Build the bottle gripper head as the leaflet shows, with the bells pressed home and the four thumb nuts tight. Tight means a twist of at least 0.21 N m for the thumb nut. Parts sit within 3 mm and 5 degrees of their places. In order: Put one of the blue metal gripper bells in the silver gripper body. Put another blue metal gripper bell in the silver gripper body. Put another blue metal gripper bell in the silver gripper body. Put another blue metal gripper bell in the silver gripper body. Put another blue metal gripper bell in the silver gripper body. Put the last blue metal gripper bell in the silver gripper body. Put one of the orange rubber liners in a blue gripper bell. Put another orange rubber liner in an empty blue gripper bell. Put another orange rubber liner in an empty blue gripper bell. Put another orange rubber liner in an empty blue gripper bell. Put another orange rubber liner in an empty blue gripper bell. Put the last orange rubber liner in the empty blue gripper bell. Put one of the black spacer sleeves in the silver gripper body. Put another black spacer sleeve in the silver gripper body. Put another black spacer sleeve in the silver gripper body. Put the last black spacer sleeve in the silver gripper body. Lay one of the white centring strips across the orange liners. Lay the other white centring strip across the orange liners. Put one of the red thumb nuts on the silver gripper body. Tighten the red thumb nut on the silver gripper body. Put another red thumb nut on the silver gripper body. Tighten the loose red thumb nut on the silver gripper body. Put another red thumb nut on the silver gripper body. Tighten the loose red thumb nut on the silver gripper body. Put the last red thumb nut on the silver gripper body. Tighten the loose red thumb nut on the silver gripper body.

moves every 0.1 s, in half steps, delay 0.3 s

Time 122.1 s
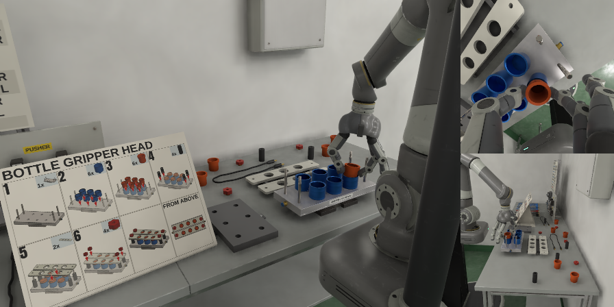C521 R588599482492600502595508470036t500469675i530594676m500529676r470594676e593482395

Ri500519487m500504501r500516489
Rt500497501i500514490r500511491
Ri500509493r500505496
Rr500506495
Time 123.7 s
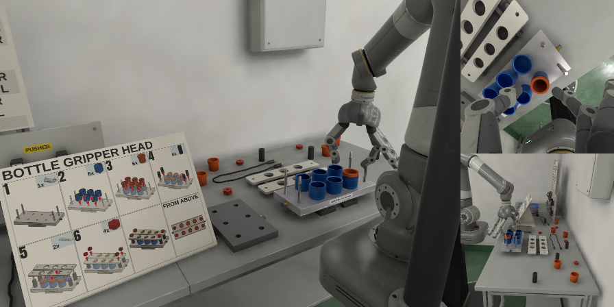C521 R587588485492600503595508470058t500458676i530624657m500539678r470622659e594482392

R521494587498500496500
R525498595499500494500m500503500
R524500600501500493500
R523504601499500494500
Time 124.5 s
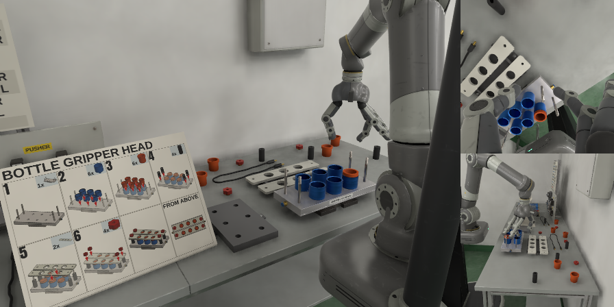C521 R596584523499600499595501470064t500456676i530624657m500543678r470622659e586486429

R504528602
R507528599
R506528596503500500500
R505526595
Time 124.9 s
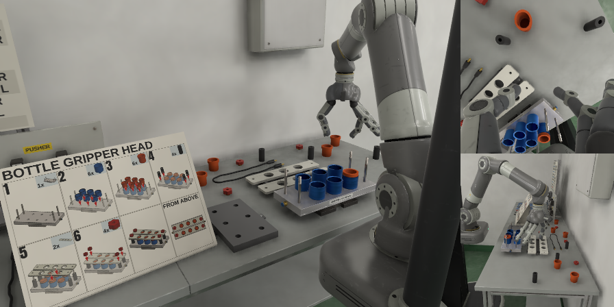C521 R597589548500600499595500470064t500455676i530624657m500543678r470622659e584495450

R502526595
R503532584
R503542565
R501544544
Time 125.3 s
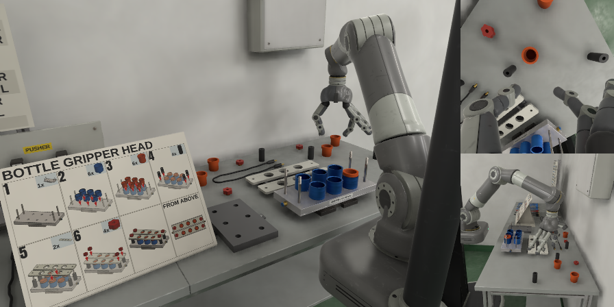C521 R598594566500600499595500469064t500455676i530624657m500543678r470622659e584511470

R499540524
R497530513
R498518506
R500510503
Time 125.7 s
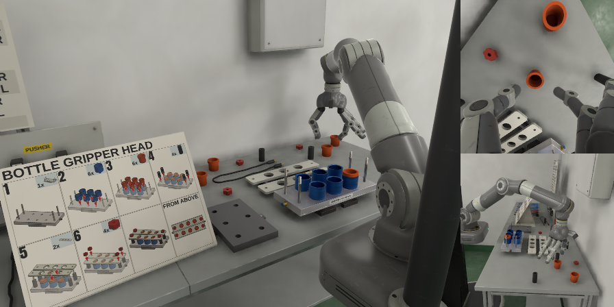C521 R598604576500600499595500470064t500455676i530624657m500543678r470622659e586522480

hold
hold
hold
R500506497
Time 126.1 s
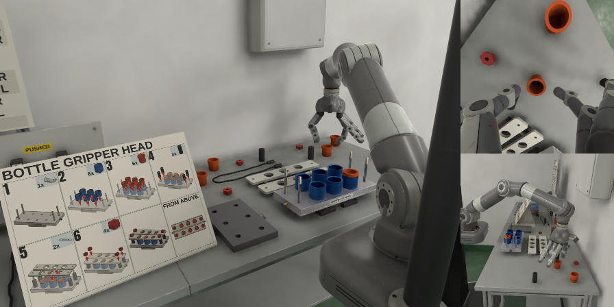C521 R598607577500600500595500469064t500455676i530624657m500543678r470622659e586523480

R498516496
R496524495
R498528496
R498524496
R500518497
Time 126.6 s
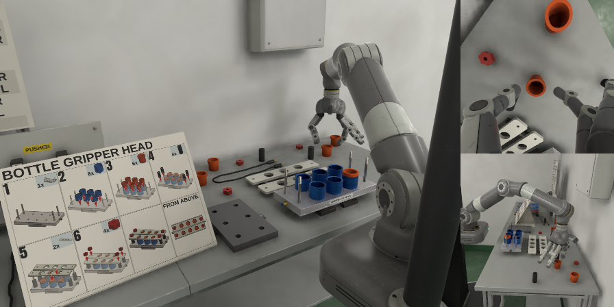C521 R598609577500600500595500470064t500455676i530624657m500543678r470622659e585523480

R498512499
R498510499
hold
hold
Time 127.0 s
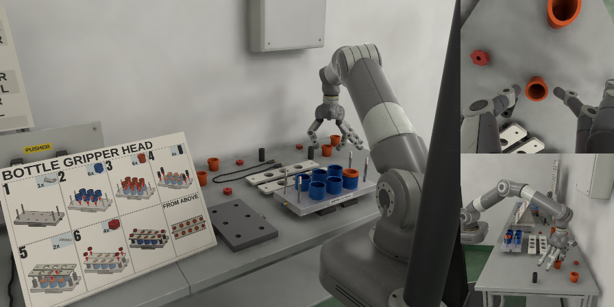C521 R597614576500600500595500469064t500455676i530624657m500543678r470622659e585523480

hold
R502496501
R502494501
R502496501
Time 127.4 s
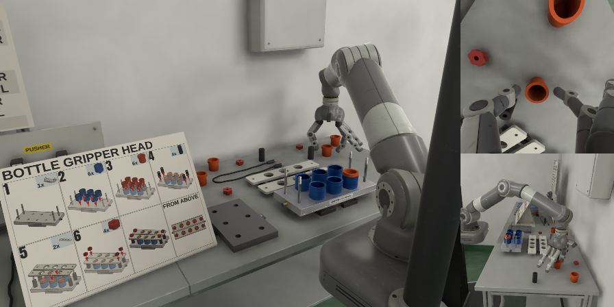C521 R597615576500600500595500470064t500455676i530624657m500543678r470622659e585523480

hold
hold
Rt500505500m500496500r500503498
Rm500495500
Rt500505500m500495500
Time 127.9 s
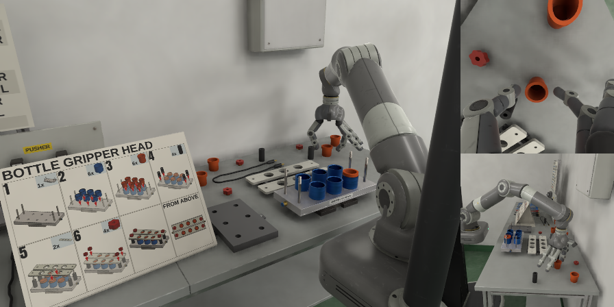C521 R597614576500600500595500469064t500455676i530624657m500543678r470622659e585524480

Rt500505500m500495500
Rt500506500m500495500
Rt500506500m500495500
Rt500506500m500495500
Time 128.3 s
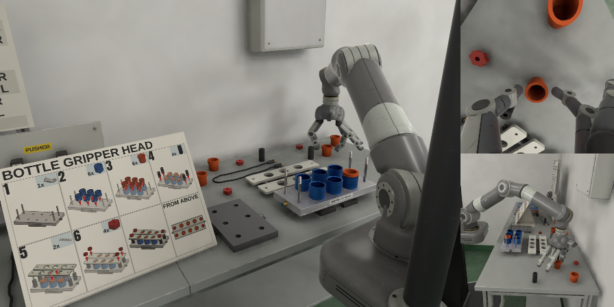C521 R597614576500600500595500469054t500460676i530624657m500538678r470624657e585524480

Rt500506500m500495500
Rt500506500m500495500
Rt500502499m500498499
Rt500505498i500497503m500492498r500497503
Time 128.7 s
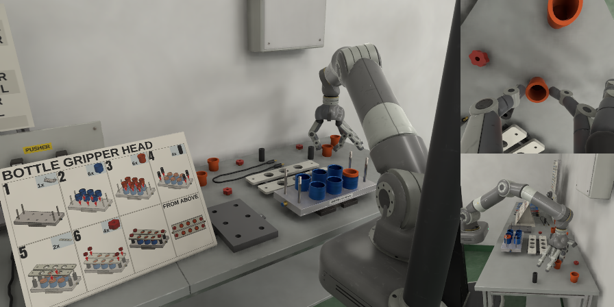C521 R597614576500600500595500469041t500467676i530624657m500532678r470625657e585524480

R500500500t500509497i500493506m500486496r500493506
Rt500510497i500493506m500484496r500493506
Ri500492506r500492506
Ri500492506r500492506
Ri500492506r500492506
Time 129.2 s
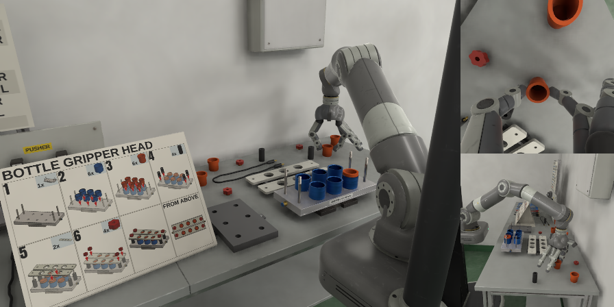C521 R597614576500600500595500469039t500468676i530619662m500531678r470619662e585524480

Ri500492505r500492505
Ri500492505r500492505
R500494500i500494504r500492505
R501488498i500493504r500492505
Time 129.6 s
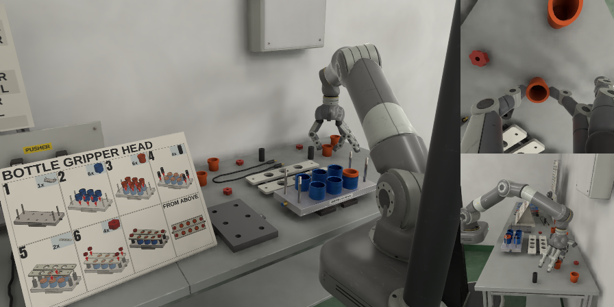C521 R597614576500600500595500469039t500469676i530610669m500531678r470610669e585524480

R500478497i500496502r500493504
R496468495
R495458486i500498501
R494450475
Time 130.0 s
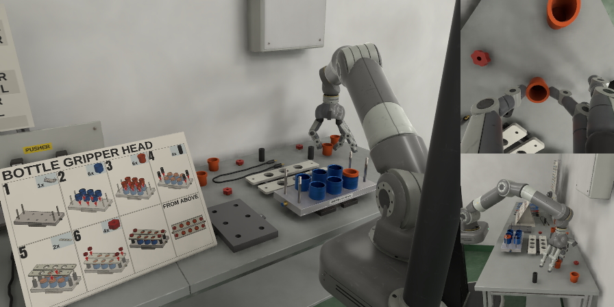C521 R597611576500600501595501469039t500469676i530601674m500531678r470600674e585523480

R489446459i500497501r500499500
R483446447
R479452436
R474458426i500497501r500497501
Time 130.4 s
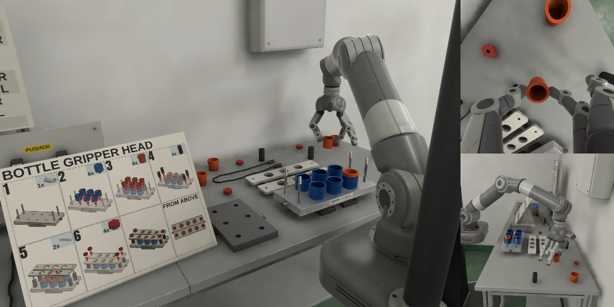C521 R596601571500600501595501469039t500469676i530599675m500531678r470598675e584515474

R474464416
R474468409
R471468407
R467468409
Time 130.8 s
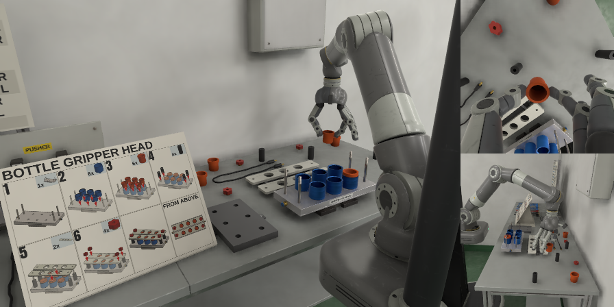C521 R591592555500600501595501470039t500469676i530596676m500531678r470595676e581501458

R466472410
R469476410
R474476409
R480476408
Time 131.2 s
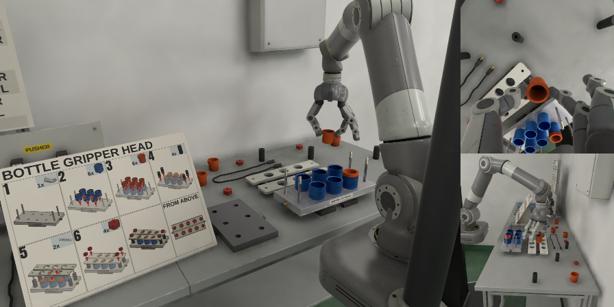C521 R584585535500600502595501469039t500469676i530595676m500531678r470595676e581489438

R481482410
R480490411
R482500415497500498500
R484506417
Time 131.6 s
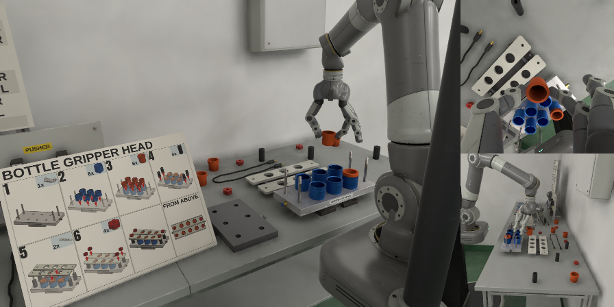C521 R579580512500600502595501469039t500469676i530595676m500531678r470595676e585483419

R485510418
R487510419497500498500
R488512420
R490514424
